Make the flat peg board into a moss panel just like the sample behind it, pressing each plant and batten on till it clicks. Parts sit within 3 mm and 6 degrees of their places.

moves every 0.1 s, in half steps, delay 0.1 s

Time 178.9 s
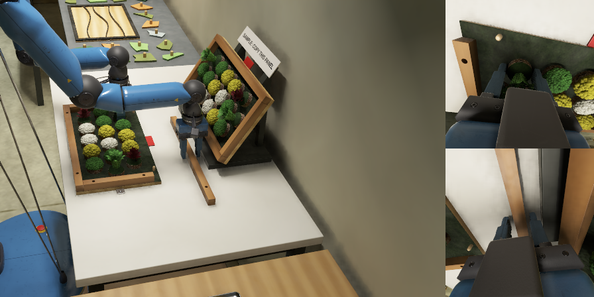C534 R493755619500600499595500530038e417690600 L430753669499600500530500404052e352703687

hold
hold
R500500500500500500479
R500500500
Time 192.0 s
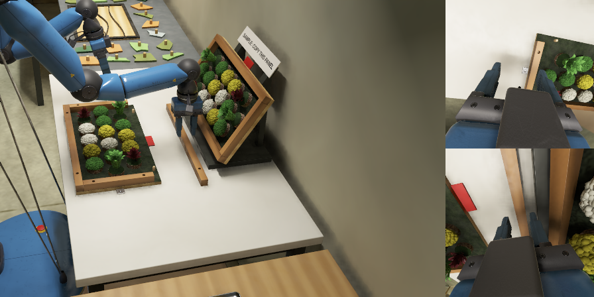C534 R488749640500600499595500530038e416689609 L413724703523597504529497404072e329704689

R499534504502500501492
R498522499
R498514499
hold
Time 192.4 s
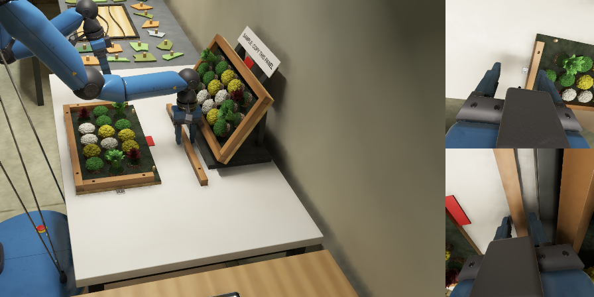C534 R488756641499600500596501530038e417688609 L413724703523597504529497404072e329704689

hold
R500500500500500500479
hold
hold
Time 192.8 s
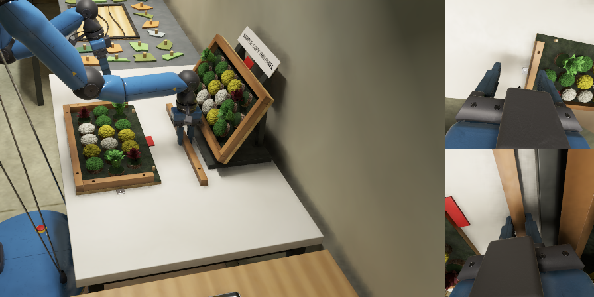C534 R488756642500600500596501530022e417688609 L413724703523597504529497404072e329704689

hold
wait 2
R499472497
R495444496
R470430495
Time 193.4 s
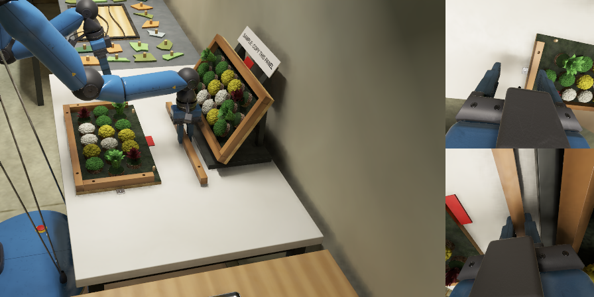C534 R487751641500600500596500530021e415689608 L413725703523597504529497404072e329704689

R440432494
R418444496
R408460499
R405482498
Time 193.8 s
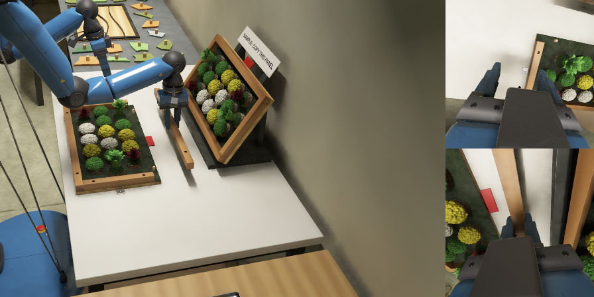C534 R471739640500600500596500530021e402696605 L413724703523597504529497404072e329704689

R407502497
R423522499
R444536500500500500500
R468536501
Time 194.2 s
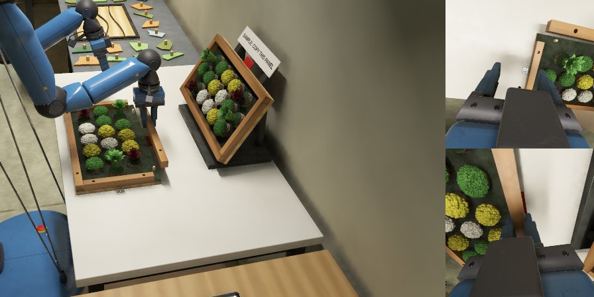C534 R455742640500600500596500530021e389701600 L413724703523597504529497404072e329704689

R487526499
R498514499
hold
hold
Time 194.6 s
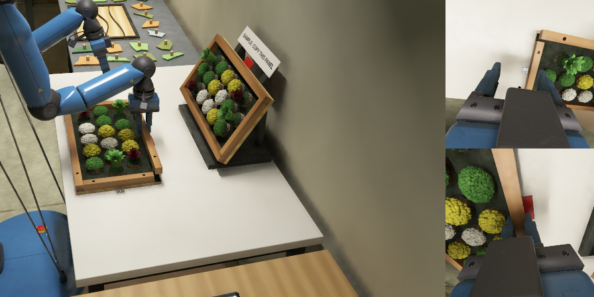C534 R453746640500600500596500530021e387702599 L413724703523597504529497404072e329704689

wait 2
R499502502
R499506502
R499508502
R497508501
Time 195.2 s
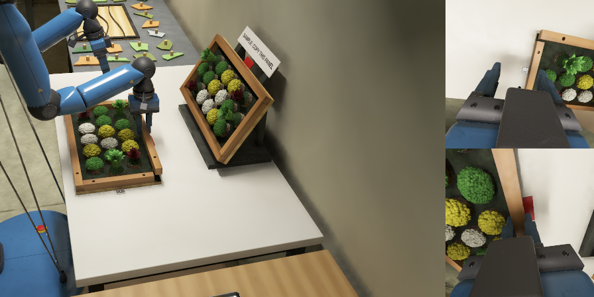C534 R453747640500600500596500530021e387702599 L413724703523597504529497404072e329704689

R496508500
R494508500
R496506499
R501506498
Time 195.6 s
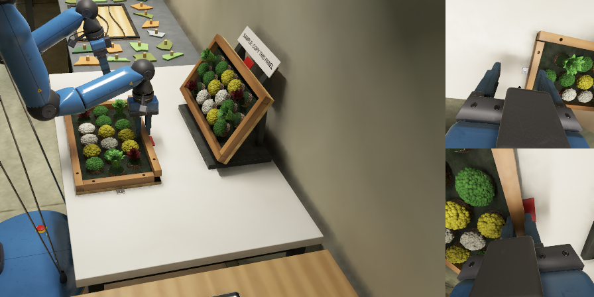C534 R452750640500600500596500530021e386702598 L413724703523597504529497404072e329704689

R500506500
R502508501
R501510498
R501510496
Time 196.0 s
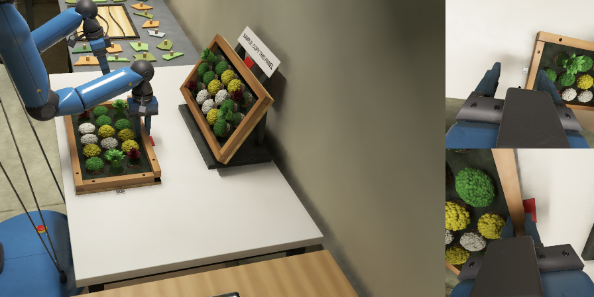C534 R452750640500600500596500530021e386702598 L413724703523597504529497404072e329704689

hold
R498512499
hold
R500514500
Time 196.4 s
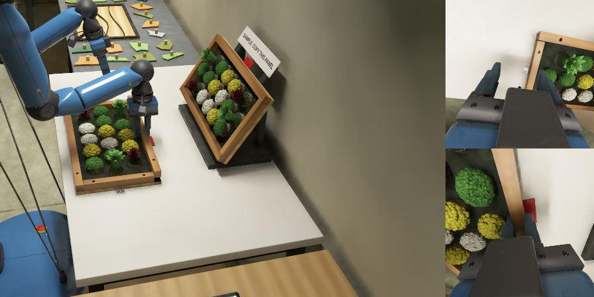C534 R452750640501600500596499530021e386702598 L413724703523597504529497404072e329704689

hold
hold
hold
hold
R500504500
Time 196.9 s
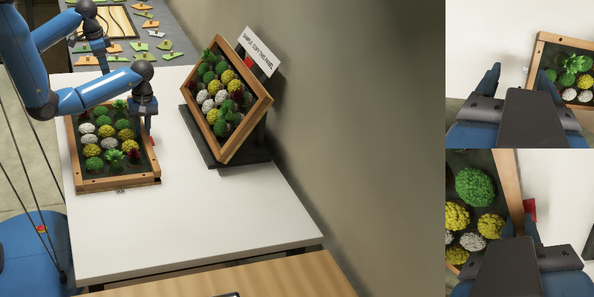C534 R452750640500600500596500530021e386702598 L413724703523597504529497404072e329704689

R500496500
R503494499
R503496497
R499500497
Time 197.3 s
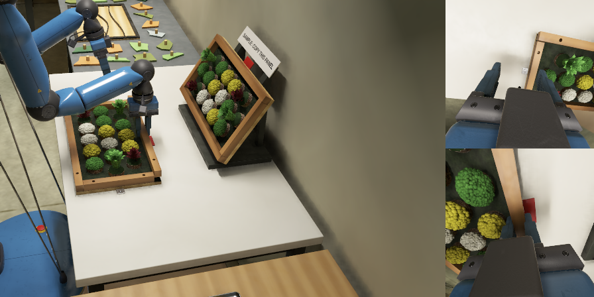C534 R453749640500600500596500530021e386702598 L414725703523597504529497404072e329704689

R498504499
R499506502
R501504503
R503504499
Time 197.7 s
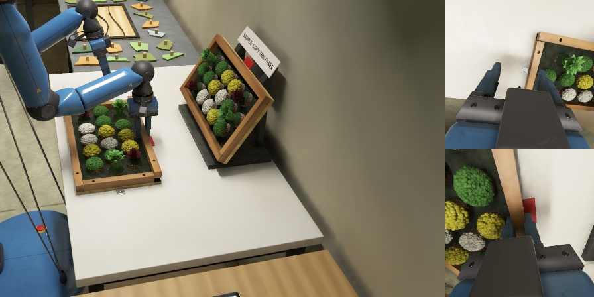C534 R452750640500600500595500530021e386702598 L413724703523597504529497404072e329704689

R501506496
R501506498
R498502499
R498502499
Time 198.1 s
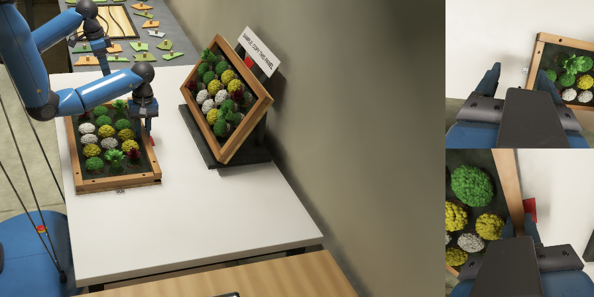C534 R452751640500600500595500530021e386702598 L413724703523597504529497404072e329704689

R500500500
hold
hold
R502506501
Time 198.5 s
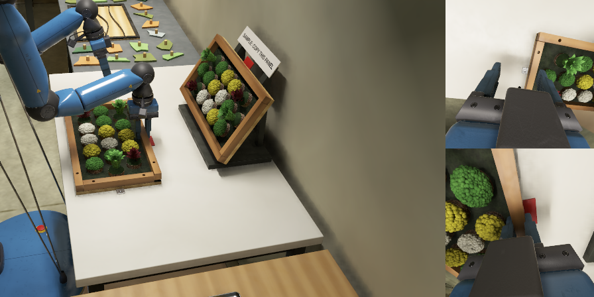C534 R452752640500600500596500530021e386702598 L413724703523597504529497404072e329704689

R502512501
R502512501
R501512498
R501514498
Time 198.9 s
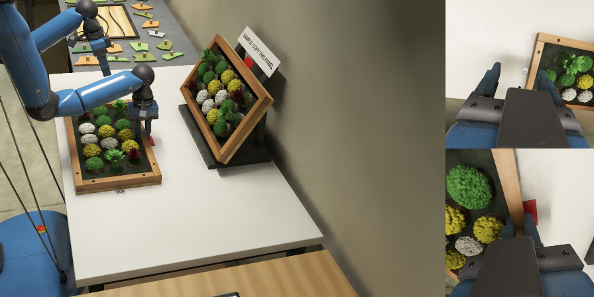C534 R452753640500600500595500530021e386702598 L413724703523597504529497404072e329704689

R501514498
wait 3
R501510498
R501504498
R501502498
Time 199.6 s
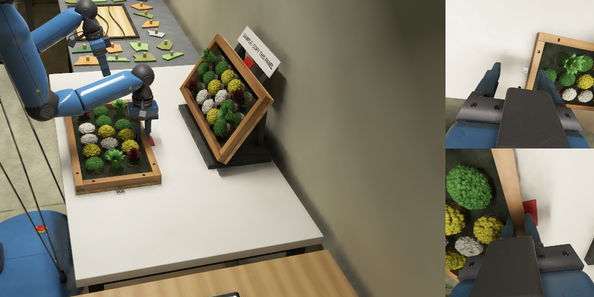C534 R452753640500600500595500530021e386702598 L413724703523597504529497404072e329704689

R501498498
hold
R501496498
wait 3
R501502498500500500515
R500506500500500500510
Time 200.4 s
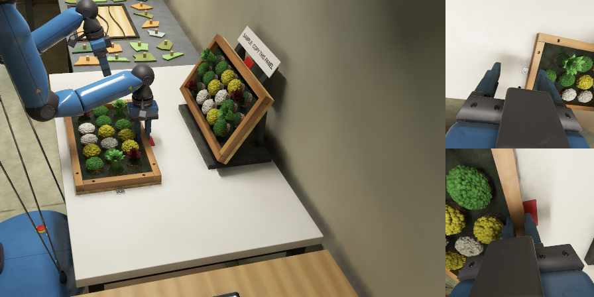C534 R452753640500600500595500530021e386702598 L413724703523597504529497404072e329704689

hold
hold
hold
R498496499
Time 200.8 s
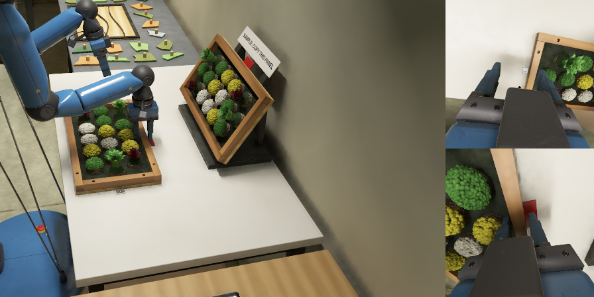C534 R453754640500600500595500530032e386702598 L413724703523597504529497404072e329704689

R498466499
R497434497501500498500
R499412491504500491500
R501404481508500486540
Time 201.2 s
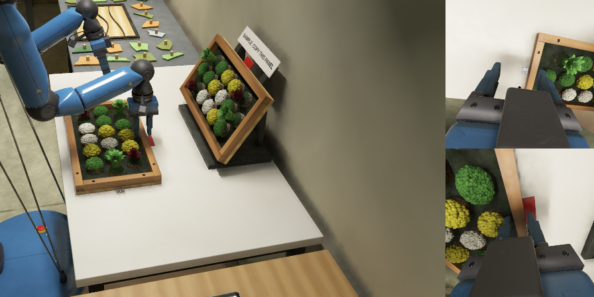C534 R452744639502600501595498530031e385702597 L413724703523597504529497404072e329704689

R497412456508500479500
R494426431507500477500
R492444415505500476500
R491460411503500480500
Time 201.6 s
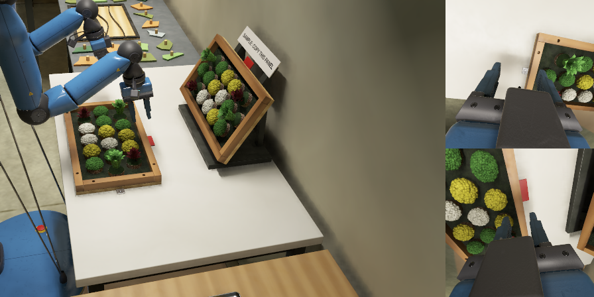C534 R452726628518598507594481529052e376704591 L413724703523597504529497404072e329704689

R491478424
R492490441500502496500
R497498469
hold
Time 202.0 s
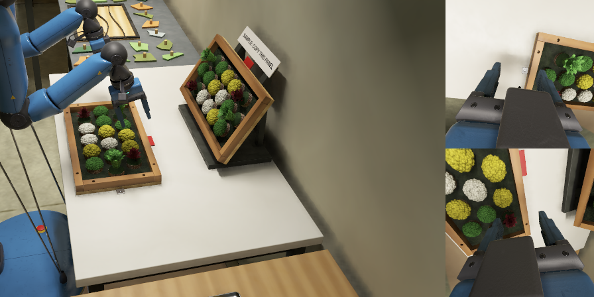C534 R450722613525596508592474528071e369704588 L413724703523597504529497404072e329704689

R501500498
hold
hold
hold
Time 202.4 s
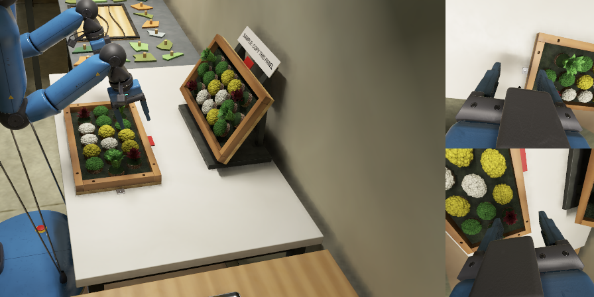C534 R450722613525596508592474528071e369704588 L413724703523597504529497404072e329704689

hold
hold
hold
hold
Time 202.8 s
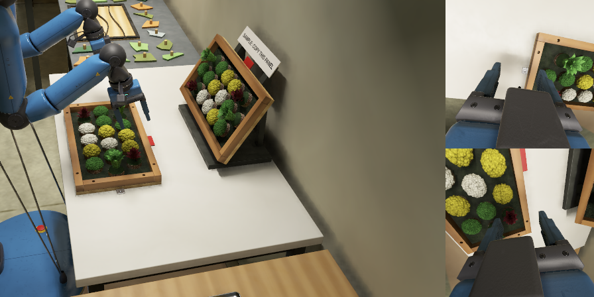C534 R450722613525596508592474528071e369704588 L413724703523597504529497404072e329704689

hold
hold
hold
hold
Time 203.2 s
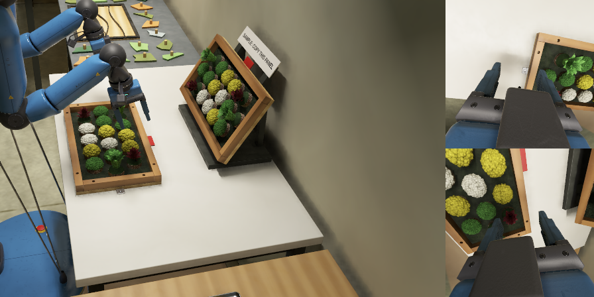C534 R450722613525596508592474528071e369704588 L413724703523597504529497404072e329704689

done
